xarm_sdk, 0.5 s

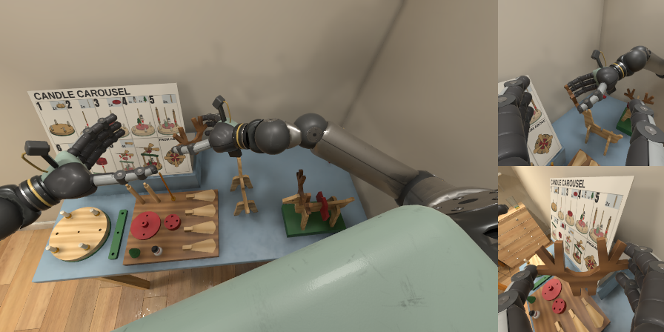R 543 -38 323, 64 65 -41, 62 -75 -22, 120, tips 0 -68 145, 23 62 147, 0 69 146, -23 56 149. L 477 97 414, 36 -93 -7, -93 -36 -5, 126, tips 0 76 145, 23 -74 147, 0 -74 147, -23 -74 147. Base. Camera 120 -25 777, 51 -20 -83, -37 -93 0
right.set_servo_cartesian([543.2, -37.6, 322.7, -151.8, -62.5, 13.9])
right.set_gripper_position(806)
right.move_thumb(0.0, -68.0, 144.6)
right.move_index(23.0, 61.8, 147.1)
right.move_middle(0.0, 69.2, 145.8)
right.move_ring(-23.0, 56.4, 148.6)
left.set_servo_cartesian([476.7, 97.0, 413.7, -145.2, -85.1, -103.7])
left.set_gripper_position(850)
left.move_thumb(0.0, 75.7, 144.9)
left.move_index(23.0, -74.1, 146.5)
left.move_middle(0.0, -74.1, 146.5)
left.move_ring(-23.0, -74.1, 146.5)
base.move(0.0, 0.0, 0.0)

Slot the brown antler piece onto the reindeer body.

right.set_servo_cartesian([515.1, -63.8, 327.2, -162.6, -68.1, 5.8])
right.set_gripper_position(705)
right.move_thumb(0.0, -50.2, 147.6)
right.move_index(23.0, 58.0, 148.1)
right.move_middle(0.0, 45.7, 149.7)
right.move_ring(-23.0, 55.1, 148.7)
left.set_servo_cartesian([476.5, 96.5, 413.9, -145.0, -85.1, -103.9])
base.move(0.0, -0.1, 0.0)
